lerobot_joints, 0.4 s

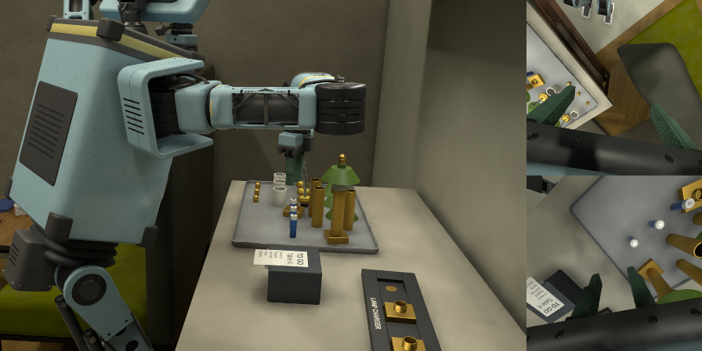R joints 117 62 -99 129 -88 87 -47, 371 -261 1004, 0 0 -100, 91 41 -1, 39. L joints 4 139 37 119 138 -79 47, 353 249 1212, 0 0 -100, 0 100 0, 110. Torso joints 469. Base. Camera -516 -1195 1382, 62 73 -28, 77 -63 4
{"right_j1.pos": 116.8, "right_j2.pos": 61.6, "right_j3.pos": -99.1, "right_j4.pos": 128.8, "right_j5.pos": -87.7, "right_j6.pos": 86.6, "right_j7.pos": -47.1, "right_grip.pos": 35, "left_j1.pos": 3.8, "left_j2.pos": 138.9, "left_j3.pos": 37.0, "left_j4.pos": 118.8, "left_j5.pos": 137.8, "left_j6.pos": -79.1, "left_j7.pos": 46.6, "left_grip.pos": 100, "t1.pos": 469.1, "forward.pos": 0.0, "left.pos": 0.0, "turn_left.pos": 0.0}

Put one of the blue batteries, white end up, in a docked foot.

{"right_j1.pos": 115.8, "right_j2.pos": 43.8, "right_j3.pos": -98.4, "right_j4.pos": 115.7, "right_j5.pos": -86.7, "right_j6.pos": 84.8, "right_j7.pos": -58.3, "right_grip.pos": 35, "left_j1.pos": 4.0, "left_j2.pos": 138.8, "left_j3.pos": 37.1, "left_j4.pos": 118.7, "left_j5.pos": 137.9, "left_j6.pos": -79.3, "left_j7.pos": 46.6, "left_grip.pos": 100, "t1.pos": 468.5, "forward.pos": 0.0, "left.pos": 0.2, "turn_left.pos": 0.0}
